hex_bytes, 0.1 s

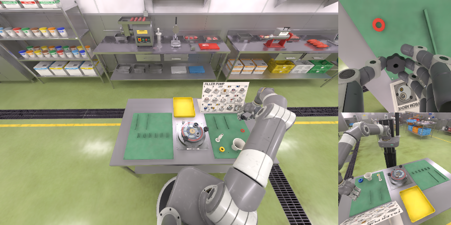R 651 810 560, 0 100 0, -88 0 47, 32, tips 0 -27 175, 30 20 177, 0 28 179, -30 19 177. Base. Camera 911, 0 80 60, 100 0 0

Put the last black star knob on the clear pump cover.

82A82971F8037F37C0E40800800800800800800800800800800800800800800800
